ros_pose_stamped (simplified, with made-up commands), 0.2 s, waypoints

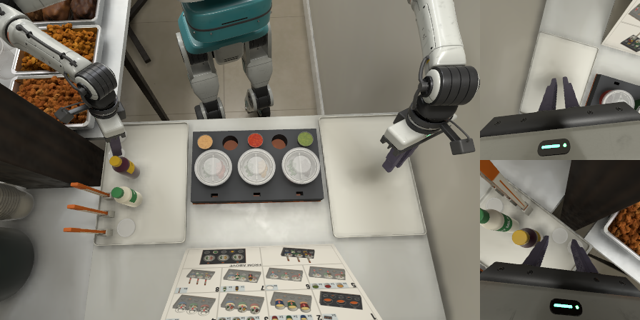R 383 -452 82, 9 -34 -94, -97 -24 0, 58. L 694 240 168, 26 4 -97, 15 -99 0, 16. Camera 762 -165 807, -29 7 -96, 30 95 -2
right_pose: {position: {x: 0.3828, y: -0.4517, z: 0.0824}, orientation: {x: 0.775, y: -0.606, z: 0.139, w: 0.108}}
right_gripper: {position: 0.0584}
left_pose: {position: {x: 0.6938, y: 0.2398, z: 0.1676}, orientation: {x: -0.988, y: -0.076, z: -0.131, w: 0.010}}
left_gripper: {position: 0.0160}

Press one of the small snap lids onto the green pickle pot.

right_pose: {position: {x: 0.3844, y: -0.4601, z: 0.0604}, orientation: {x: 0.775, y: -0.607, z: 0.139, w: 0.108}}
left_pose: {position: {x: 0.6938, y: 0.2397, z: 0.1675}, orientation: {x: -0.988, y: -0.076, z: -0.131, w: 0.010}}
